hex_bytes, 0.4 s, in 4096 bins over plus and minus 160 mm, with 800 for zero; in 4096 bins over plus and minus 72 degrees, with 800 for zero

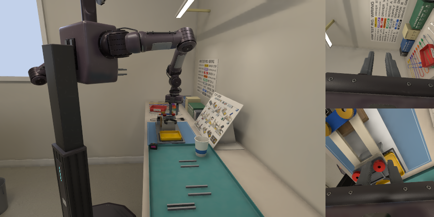R 79 337 1150, -1 100 0, 93 0 -37, 32. L -293 91 1432, 89 -1 46, 0 100 0, 24. Base. Camera 1349, 0 26 97, 100 -2 0

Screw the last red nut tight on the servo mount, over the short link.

7F98037FC7FB7FA257B48800800800800800800C89800800800
